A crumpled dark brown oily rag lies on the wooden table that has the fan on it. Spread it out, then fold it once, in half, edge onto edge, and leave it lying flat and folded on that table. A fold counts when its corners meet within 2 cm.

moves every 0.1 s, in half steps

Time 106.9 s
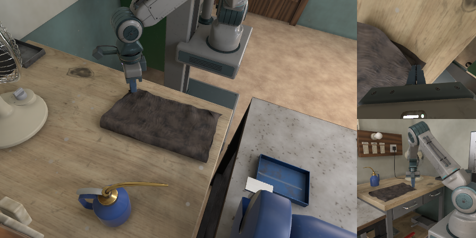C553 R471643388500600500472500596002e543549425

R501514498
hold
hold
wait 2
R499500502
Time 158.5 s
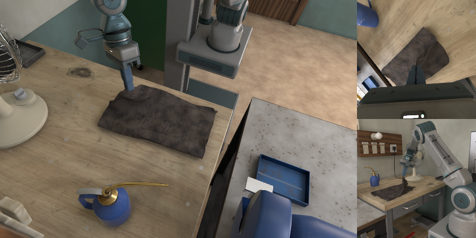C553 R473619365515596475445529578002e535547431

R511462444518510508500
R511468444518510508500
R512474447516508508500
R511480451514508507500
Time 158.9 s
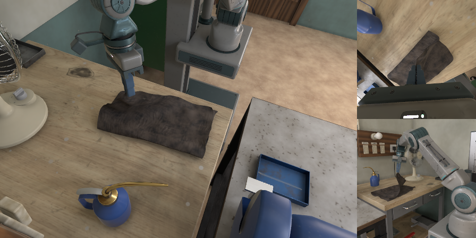C553 R475612354508599487449515584002e536554423

R508484458511506506500
R505490474507504504500
hold
hold
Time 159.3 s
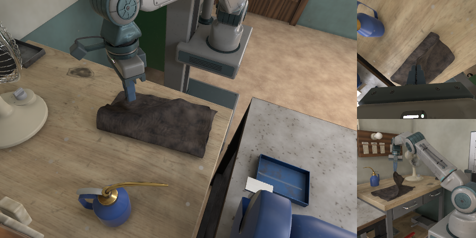C553 R476611350505599491450510586002e534559418

hold
R500500500
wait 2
R495512521493502496500
R489526545487504494500
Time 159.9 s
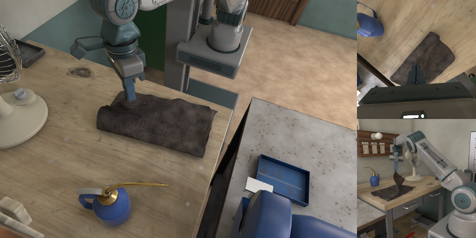C553 R475613352507599488451514586002e535558419

R484534564482504492500
R485538567482504492500
R484542566482504492500
R483542562482504490500
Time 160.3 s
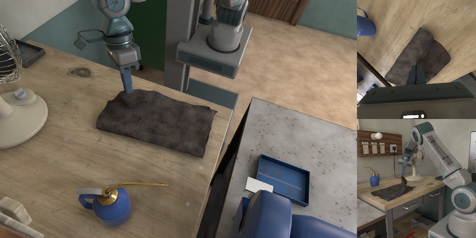C553 R472621366512596474455528585002e536548429

R484542558482504490500
R485542556484504490500
R486542554484504490500
R486544548486504491500
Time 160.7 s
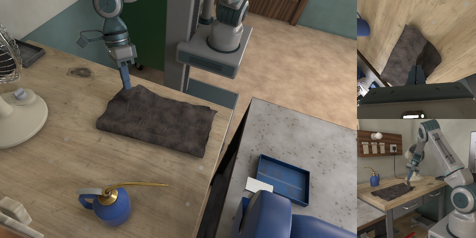C553 R469630377518591463460541582002e532544436

R486542540487502494500
R491538531489500494500
R492536525491500495500
R491532520492500497500
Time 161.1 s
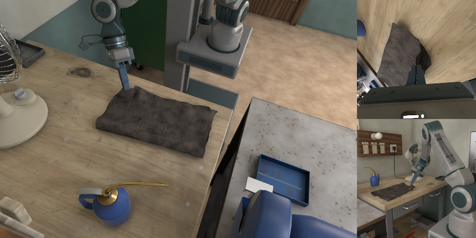C553 R467638383521587456462549579002e527545439

R495520513
R498508506498500499500
hold
R500500500
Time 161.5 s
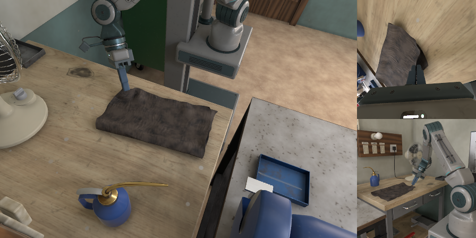C553 R467639384521587455462550578002e525546439

hold
R502502501
R500516500
R501530498
R501534498
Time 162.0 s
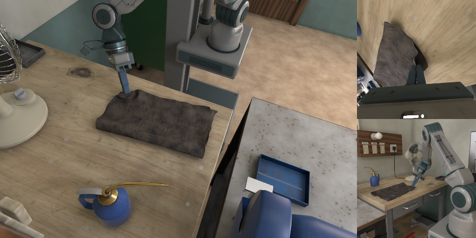C553 R467643384522587455462550578002e524547438

R503528499
R503522503
R501516509
R502514518
